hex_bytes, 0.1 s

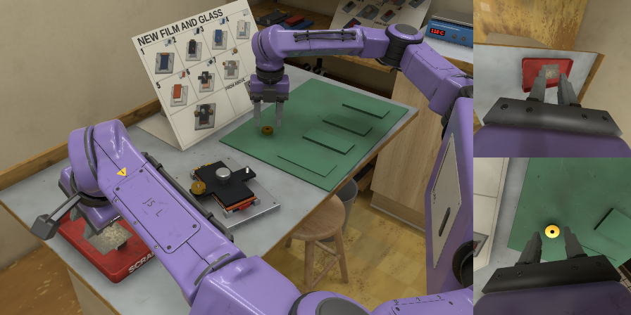R 80 606 984, 0 100 0, 100 0 -3, 44. L -240 495 500, -38 86 33, -65 -50 57, 26. Base. Camera 654, 0 59 80, 100 0 0

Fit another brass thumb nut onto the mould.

7FD8058497FD8027F0870800800800800800800B91800800800
